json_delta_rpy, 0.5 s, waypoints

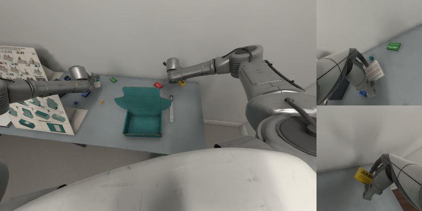R 688 -326 85, 1 -1 -100, 34 -94 2, 21, tips 15 24 122, 17 74 123, 7 48 68, -11 47 60. L 797 331 87, 1 14 -99, -99 -11 -3, 31, tips 14 -18 125, 17 -83 126, 7 -48 68, -11 -47 60. Base. Head -13 58. Camera 126 -16 706, 51 -12 -85, -23 -97 0

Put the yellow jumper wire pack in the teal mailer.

{"right": {"position": {"x": -82.1, "y": 20.5, "z": 18.0}, "rotation": {"roll": -0.2, "pitch": 0.1, "yaw": 34.1}, "grip": 0.05, "thumb": {"thumb_x": 0.0, "thumb_y": 12.9, "thumb_z": -2.9}, "index": {"index_x": 2.1, "index_y": -12.9, "index_z": -4.4}, "middle": {"middle_x": 0.0, "middle_y": -0.2, "middle_z": -0.3}, "ring": {"ring_x": 0.0, "ring_y": 0.1, "ring_z": 0.0}}, "left": {"position": {"x": -158.6, "y": -56.1, "z": 10.4}, "rotation": {"roll": 0.1, "pitch": 0.1, "yaw": -33.8}, "grip": 0.16, "thumb": {"thumb_x": 0.9, "thumb_y": -14.7, "thumb_z": -2.7}, "index": {"index_x": 1.7, "index_y": 13.6, "index_z": -3.3}, "middle": {"middle_x": 0.0, "middle_y": 0.0, "middle_z": -0.1}, "ring": {"ring_x": 0.0, "ring_y": -0.1, "ring_z": 0.0}}}
